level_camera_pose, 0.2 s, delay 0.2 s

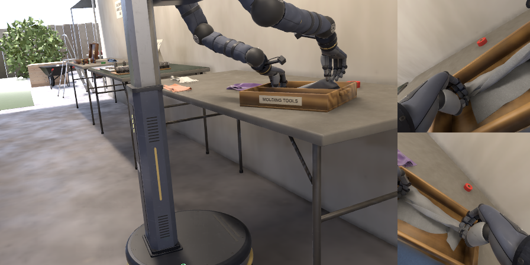R 472 198 1438, -2 100 9, 64 -5 76, 0, tips 16 44 121, 21 58 124, 4 58 124, -12 56 122, -27 57 109. L 326 261 1594, 21 96 17, -62 27 -74, 2, tips 16 -43 121, 21 -59 123, 4 -61 124, -13 -61 122, -27 -63 109. Base. Camera 1086, -2 25 97, 100 8 0
R618549610498600509564495576000t500500500i500500500m500500500r500500500l500500500 L581565649521596517438527426002t500500500i500500500m500500500r500500500l500500500 B500500500

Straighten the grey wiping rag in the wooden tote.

Rt500506497i500494498m500499499 L582565649525595521439532427004t499504502i500500501m500503501r500504500l500504500
